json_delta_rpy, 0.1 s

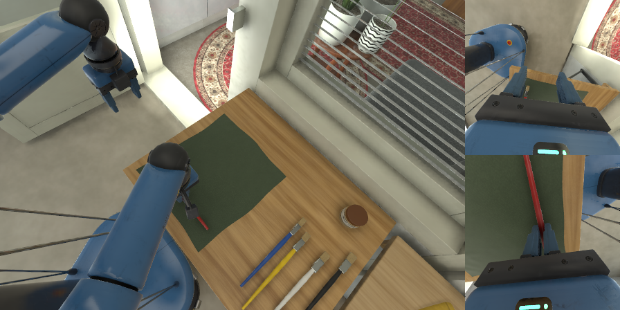R 351 -7 33, 0 0 -100, -100 0 0, 12. L 375 259 160, 0 0 -100, 100 9 0, 60. Base. Camera 293 -200 679, 35 27 -90, 76 -65 9

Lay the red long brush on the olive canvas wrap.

{"right": {"position": {"x": 0.2, "y": -0.6, "z": -4.8}, "grip": 0.09}}
